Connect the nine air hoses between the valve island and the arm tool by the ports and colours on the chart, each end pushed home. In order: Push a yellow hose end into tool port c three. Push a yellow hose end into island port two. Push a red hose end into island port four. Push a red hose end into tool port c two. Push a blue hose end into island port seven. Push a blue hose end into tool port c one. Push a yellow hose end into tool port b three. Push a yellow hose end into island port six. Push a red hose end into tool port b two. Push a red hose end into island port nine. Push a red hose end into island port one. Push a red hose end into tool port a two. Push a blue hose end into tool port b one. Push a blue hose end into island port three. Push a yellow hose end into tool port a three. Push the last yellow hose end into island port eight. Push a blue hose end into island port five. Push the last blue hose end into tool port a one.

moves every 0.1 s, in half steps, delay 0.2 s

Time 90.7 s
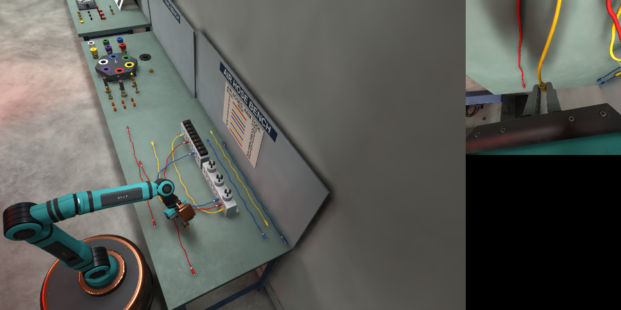C550 R472840412551574457564500576013

R524492567503448499500
R526496568503448499500
R526498568503448499500
R527500569501446498500
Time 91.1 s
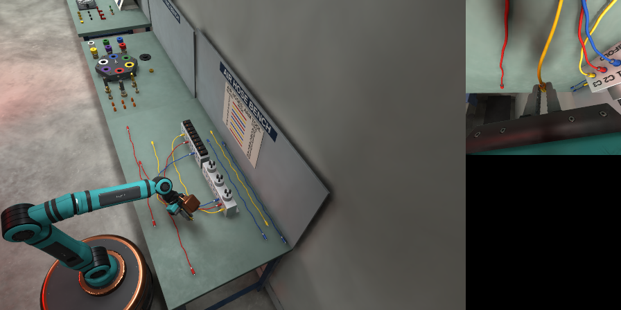C550 R477839424562574474538501593013

R527502569501446498500
R528504567501448498500
R529506565503448499500
R530510564502448501500
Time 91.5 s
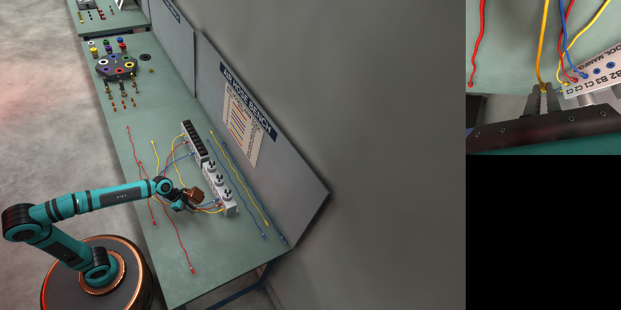C550 R481839434566574490514501599013

R533510563502448501500
R535514564502448501500
R536514562503448499500
R535516559503450499500
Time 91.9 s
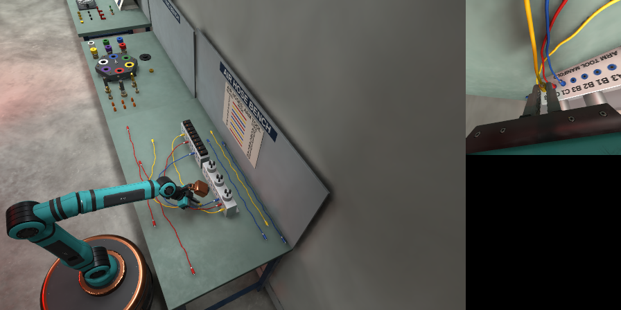C550 R486841444566575509486501599013

R535518555501454498500
R539522552501462498500
R541526549501472498500
R540526544503482499500
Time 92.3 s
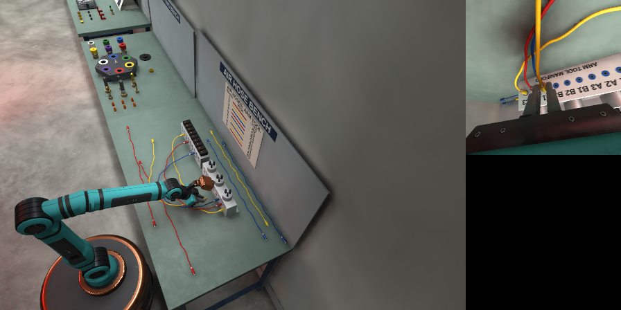C550 R492845454561574526460501592013

R535526536
R529522526
R522516517
R515512511500500500500
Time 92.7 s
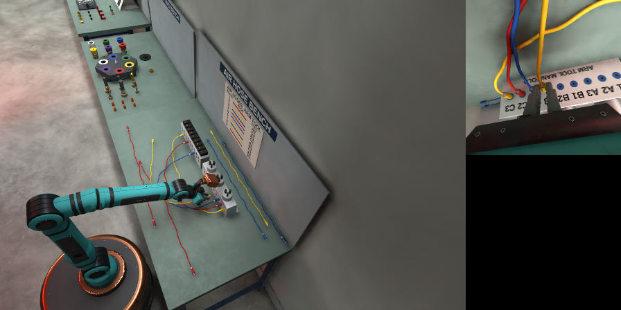C550 R497849459560574530455500589013

hold
hold
R500500500
hold
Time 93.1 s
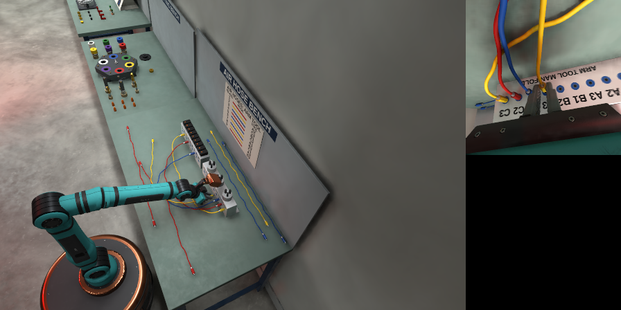C550 R499850460560574530455500589013

hold
R502498501
R503496502
R507496504
R508496507
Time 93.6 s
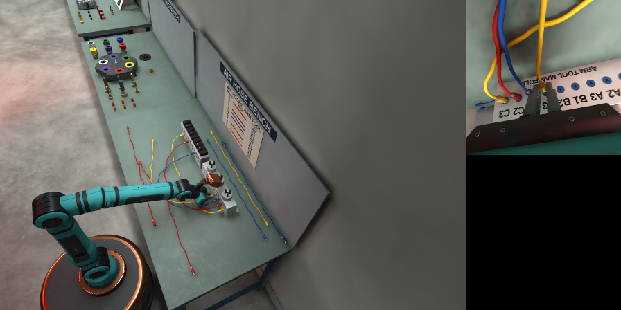C550 R500851461560574530455500589013

R508498507
R509498505
R509498505
R510496506
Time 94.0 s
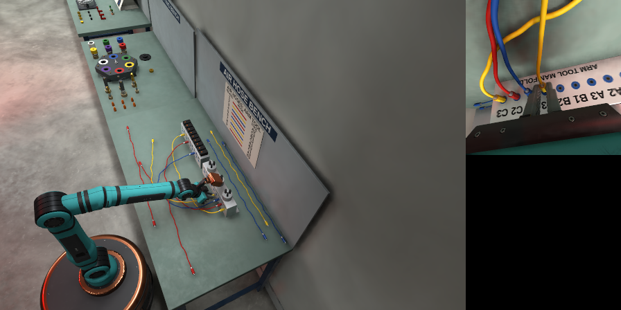C550 R501851462560574530455500589013

R510496506
R510498506
R510498506
R512498507
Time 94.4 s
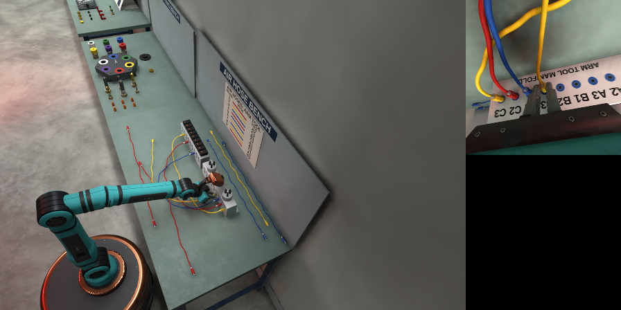C550 R503851462559575530455500589013

R514498508
R516498509
R514498508
R498498499500500500500
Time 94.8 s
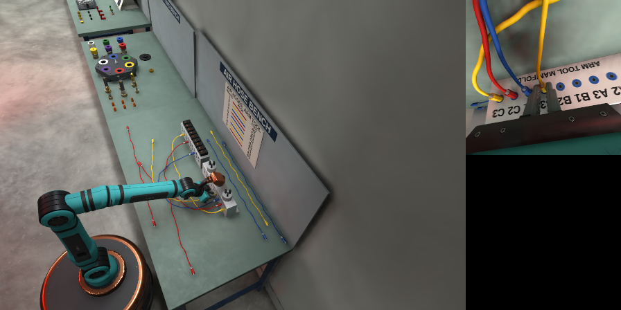C550 R504850463559575530455500589013

R498498499502500497500
R498498499502500497500
hold
hold
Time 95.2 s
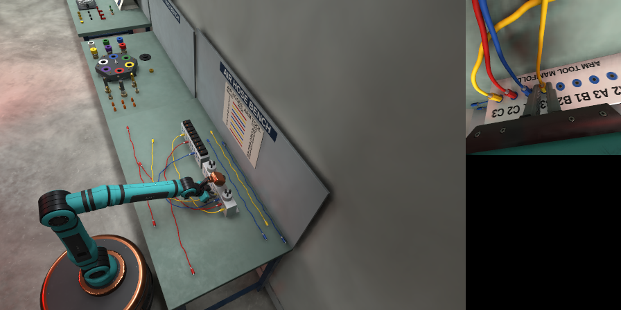C550 R504850463559575530455500589013

hold
R498498499
R496498500
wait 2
R497498498500500500514
R497498498500500500508
hold
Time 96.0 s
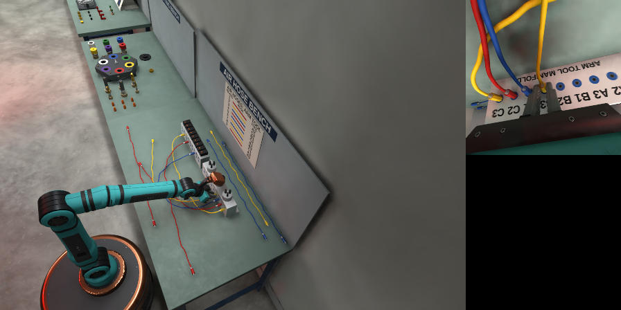C550 R504851463560574530455500589013

hold
R496494500
R487484499
R471470502
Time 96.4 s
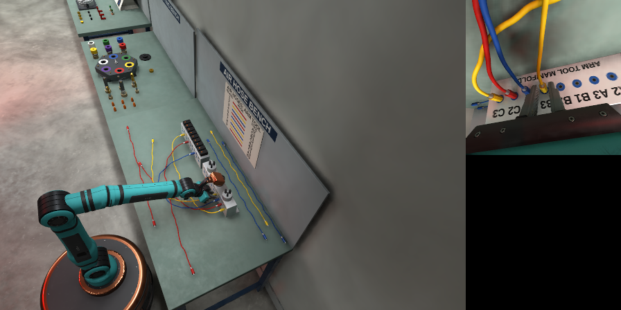C550 R503851463560574530455500589021

R445456515500496500500
R424448532500492500505
R404448558500482500500
R392454576500472500500
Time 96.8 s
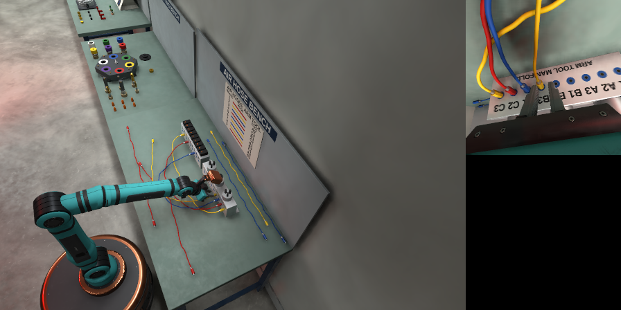C550 R497845464559574531454500589024

R384464593500464500497
R382474601500458500500
R384482606500456500500
R384488609502456501500
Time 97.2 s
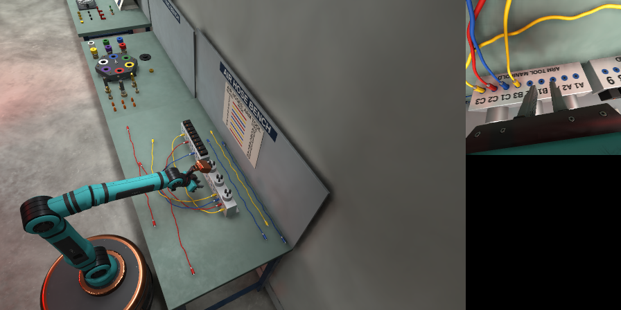C550 R480839477554574540440501580023

R386492610502456501500
R388496611502456501500
R390498615502454501500
R392498616502454501503
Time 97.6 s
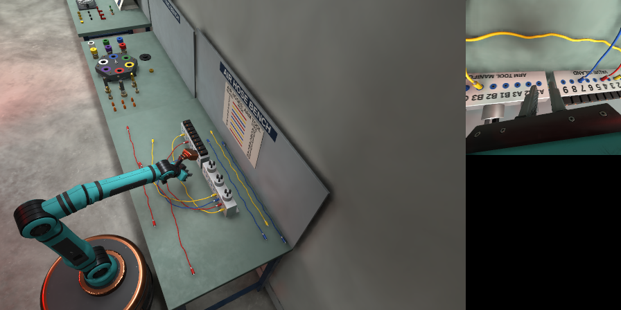C550 R463838494544574551423501564023

R391500617501454503500
R391502617501456503500
R391506617501456503500
R392508616502456501500
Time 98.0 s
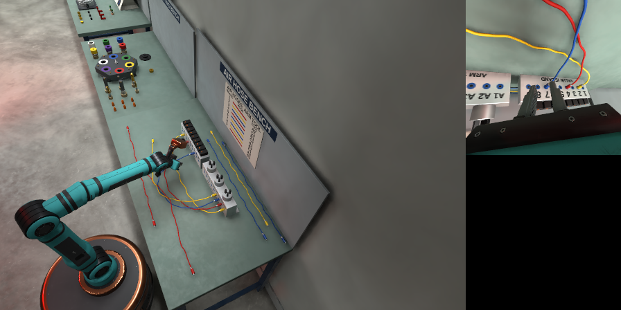C550 R445838514529575560409501542026

R394510617502454501500
R394514617502454501500
R395516618502454501500
R395518618502456501500
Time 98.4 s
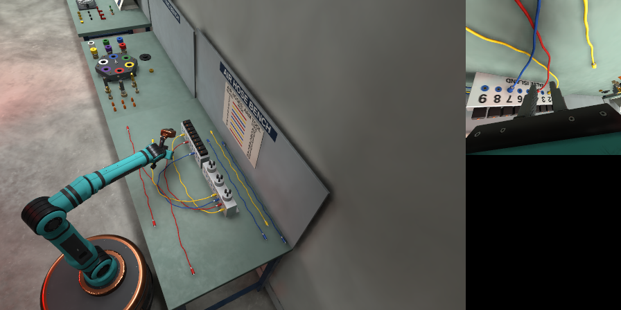C550 R428840532514575565402501520026

R397520619502456501500
R398522617501456503500
R404526611501462503500
R412530601501468503500
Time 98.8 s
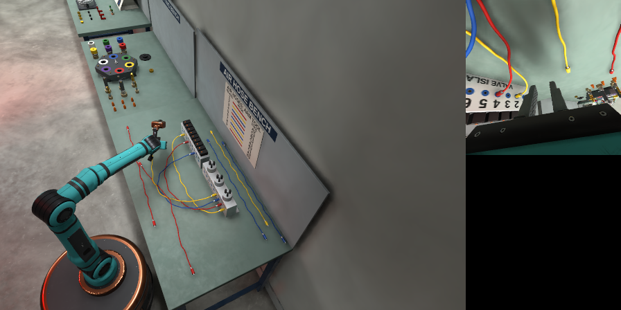C550 R415843548501575566400501500026

R427530583502478501500
R445528563502486501500
R464524542
R478518526
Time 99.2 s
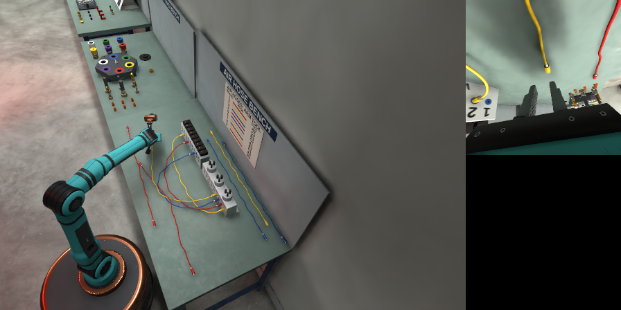C550 R402848562491575565401500486026

R488512514
R494508506
hold
hold
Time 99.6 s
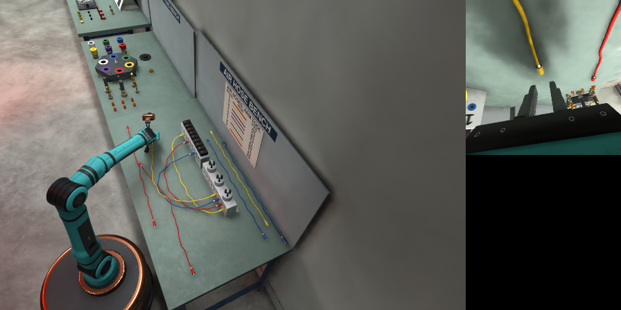C550 R400851566490575566401500484026

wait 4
R500496496
hold
hold
R501512498
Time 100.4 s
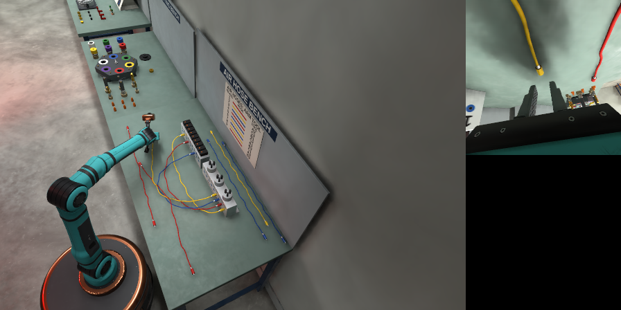C550 R400851566490575566401500484026

R503526499
R503538499
R503540499
R501534498
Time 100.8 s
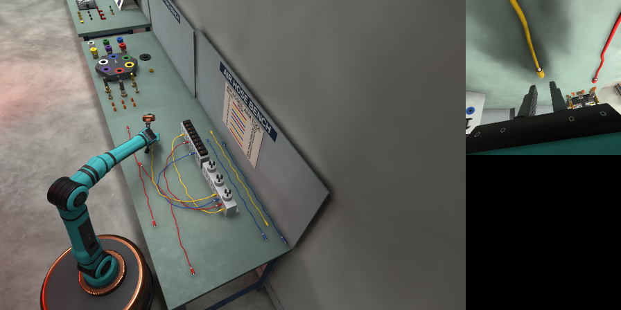C550 R400855566490575566401500484026

R501528498
R501520498
R501514498
R499508497
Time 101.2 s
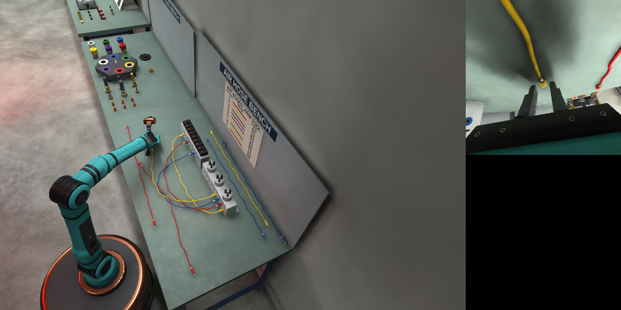C550 R400860566490575566401500484026

hold
R499500497
R499498497500498500474
hold
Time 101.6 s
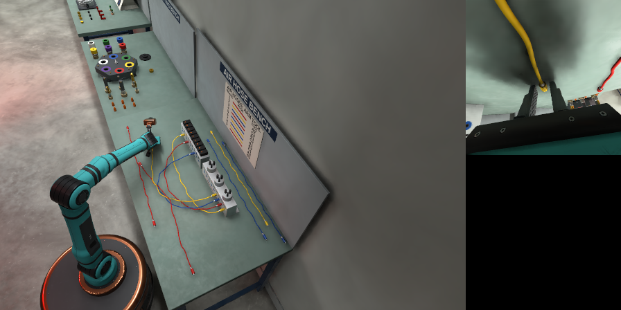C550 R400861566490575566401500484026

hold
hold
R502494497
R505478496
R508460493500502500500
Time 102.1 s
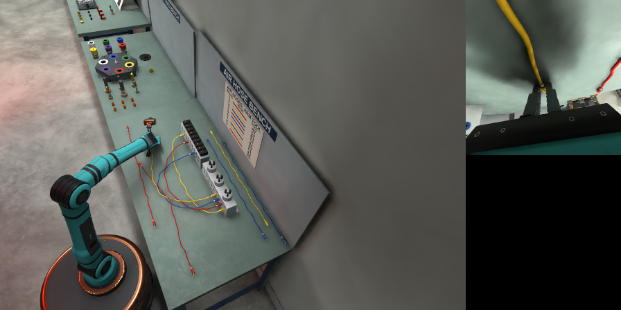C550 R400861566489575566401500483012

R518438485500510500500
R530424476500522500500
R540422467502534501500
R548428461503544499500
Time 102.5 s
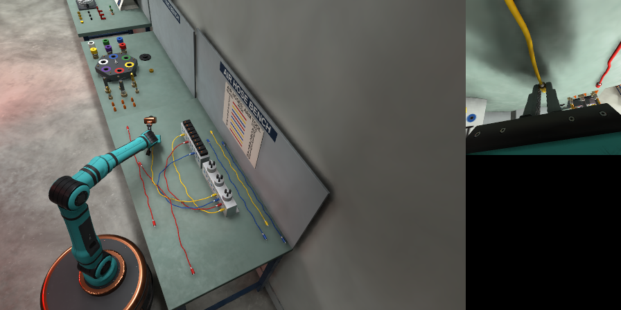C550 R402854565491575566401500487012

R554442457501550498500
R560452456501552498500
R564460454501552498500
R566468453501552498500
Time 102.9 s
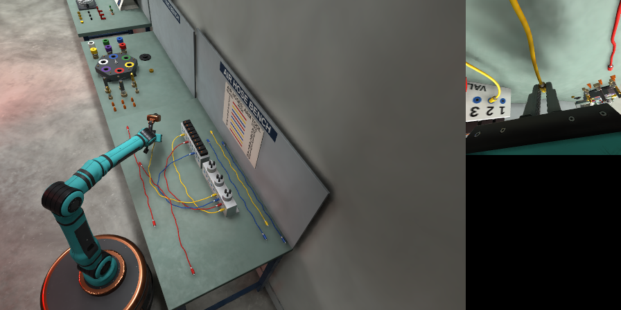C550 R412844558510574566401499515012

R570474450501552498500
R572482451499554497500
R574488452498554499500
R575492453498554499500
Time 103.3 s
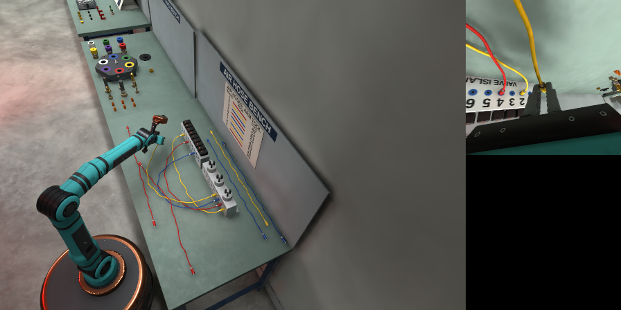C550 R422840551528574561409499542012

R576498456501554498500
R577502459501554498500
R576508461501554498500
R578512464498552499500
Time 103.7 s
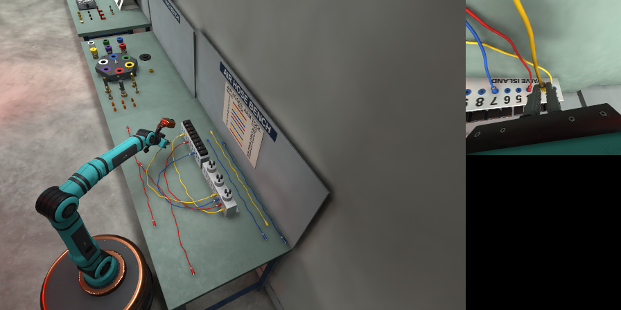C550 R434840544543574551425499566012

R578516469498552499500
R577522475498548499500
R571526481499542497500
R567526488499532497500
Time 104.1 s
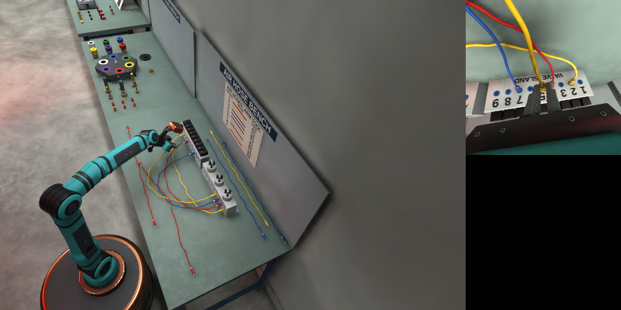C550 R444843541554575539442499582012

R561528494
R554526499500510500500
R540524502500504500500
R529518505
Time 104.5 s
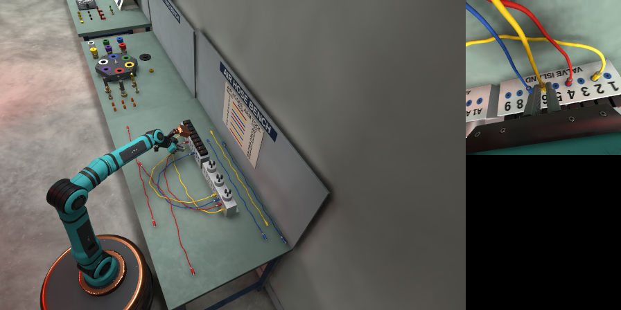C550 R454847539559574531454500589012

R519510504
R511506502
hold
hold
